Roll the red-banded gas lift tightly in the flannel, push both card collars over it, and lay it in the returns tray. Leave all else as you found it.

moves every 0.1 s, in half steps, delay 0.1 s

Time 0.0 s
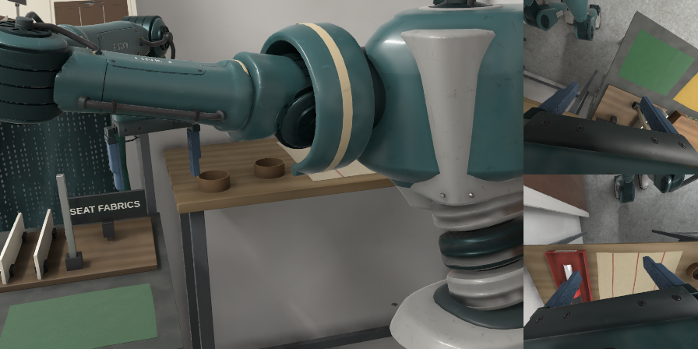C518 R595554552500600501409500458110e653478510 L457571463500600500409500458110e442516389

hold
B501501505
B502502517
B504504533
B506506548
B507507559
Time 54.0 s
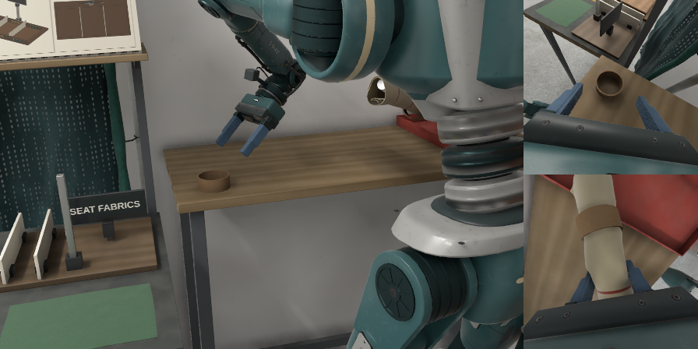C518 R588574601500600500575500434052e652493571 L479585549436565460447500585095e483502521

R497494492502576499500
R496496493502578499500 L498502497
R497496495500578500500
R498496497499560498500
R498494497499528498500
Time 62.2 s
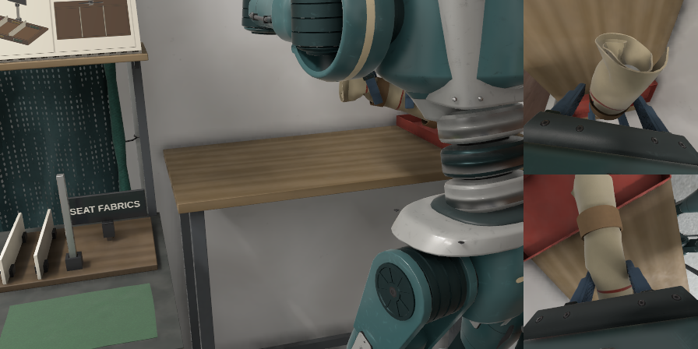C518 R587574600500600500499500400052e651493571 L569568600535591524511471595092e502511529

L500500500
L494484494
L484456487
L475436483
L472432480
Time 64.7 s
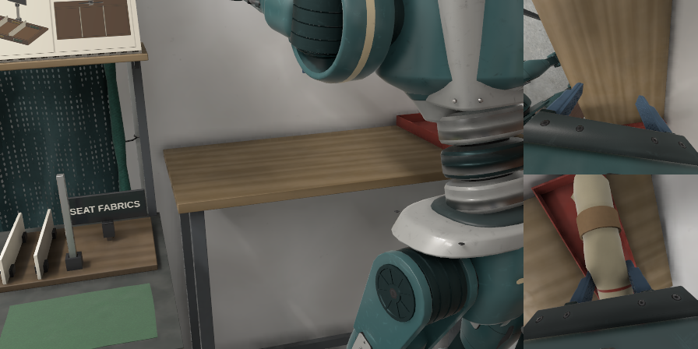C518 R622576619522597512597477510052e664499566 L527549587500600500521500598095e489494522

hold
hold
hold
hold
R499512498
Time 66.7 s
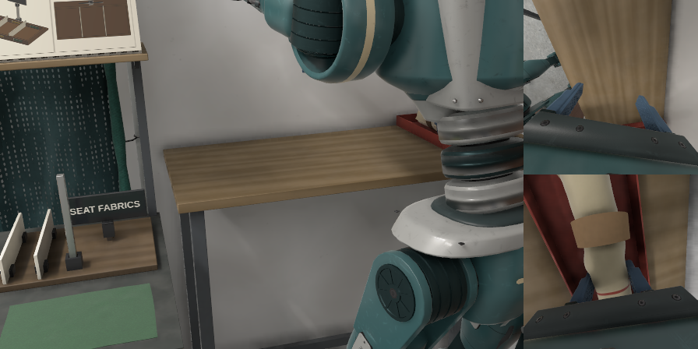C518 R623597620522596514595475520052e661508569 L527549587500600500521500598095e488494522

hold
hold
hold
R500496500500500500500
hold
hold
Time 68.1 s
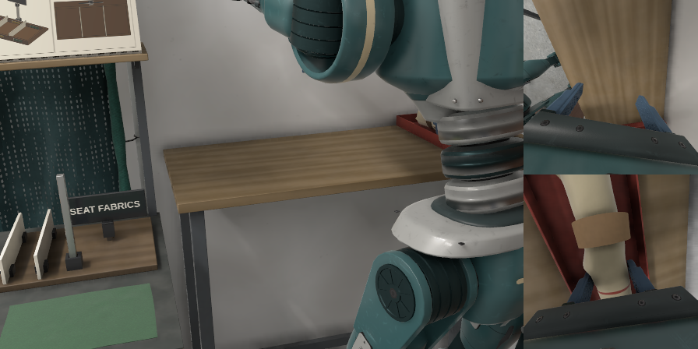C518 R623597620522596514595475520062e661508569 L527549587500600500521500598095e488494522

hold
R499494498
R489464495
R477430491
R466418489
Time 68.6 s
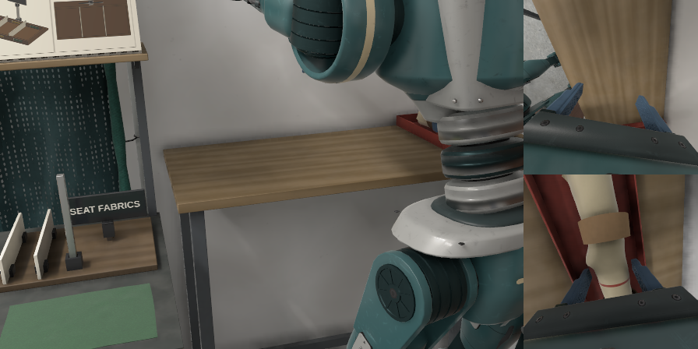C518 R621591619522596514595475520072e661507569 L527549587500600500521500598095e488494522

R459422489
R447434489497500499500
R436446490
R429458487e449474517
R426470486
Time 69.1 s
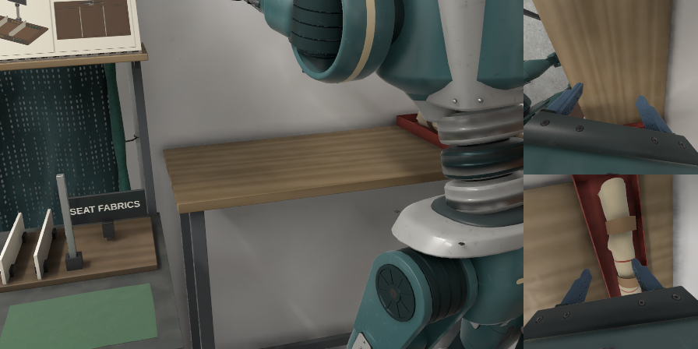C518 R607573616522597513595475520072e657499570 L527549587500600500521500598095e488494522

R432480487
R433486489
R437490488
R442492488
R450494490
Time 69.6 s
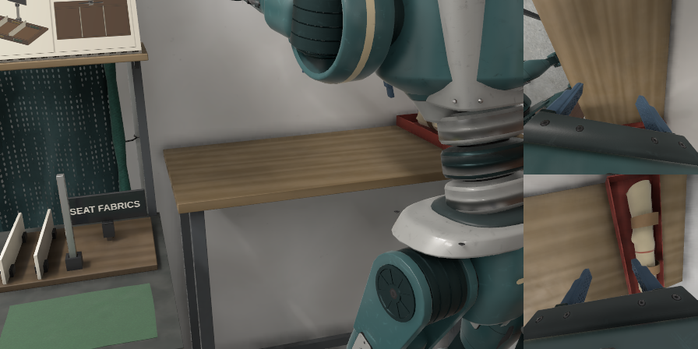C518 R588568612523597513595475520072e643496574 L527549587500600500521500598095e489494522

R460496490
R478498495
hold
R500500500
hold
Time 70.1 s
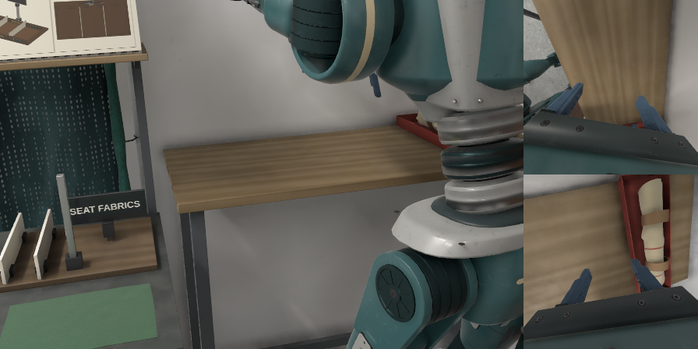C518 R581567611522597513595475520072e636496575 L527549587500600500521500598095e488494522

hold
hold
R501500502
hold
hold
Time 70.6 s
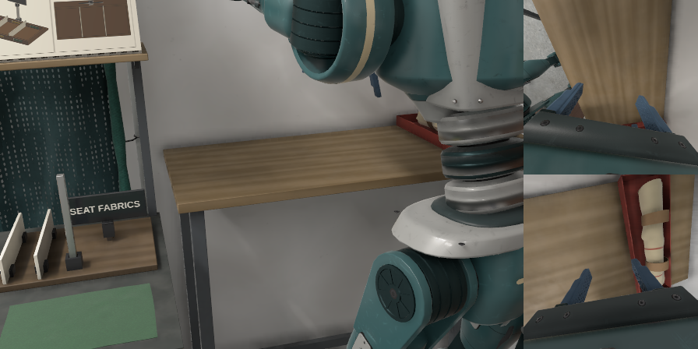C518 R581567611522597513595475520072e636496575 L527549587500600500521500598095e488494522

hold
hold
hold
hold
hold
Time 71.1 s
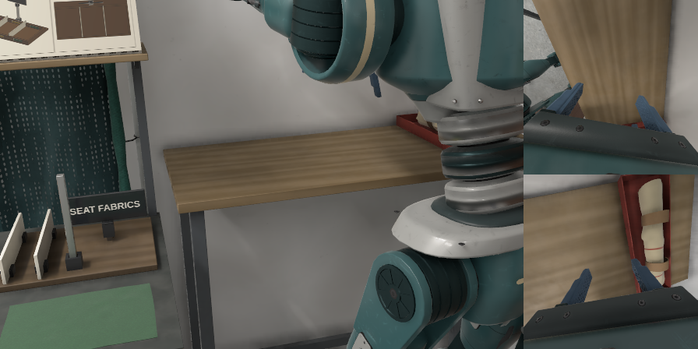C518 R581567611522597513595475520072e636496575 L527549587500600500521500598095e488494522

done
